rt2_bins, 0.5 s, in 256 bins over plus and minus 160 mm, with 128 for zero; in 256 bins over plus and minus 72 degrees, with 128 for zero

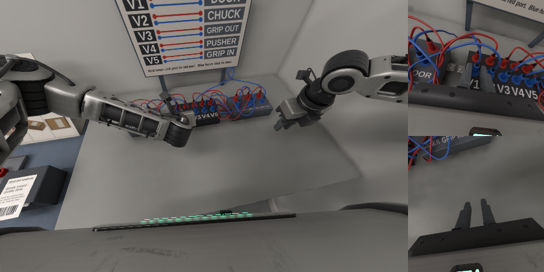R 363 -277 108, 14 2 -99, 14 -99 0, 23. L 481 77 67, 83 12 -54, 15 -99 0, 19. Base. Head -3 57. Camera 110 -4 468, 54 -3 -84, -6 -100 0

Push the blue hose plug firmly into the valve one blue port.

0 128 128 128 128 128 128 202 128 127 129 128 127 128 255 128 128 128 128 128
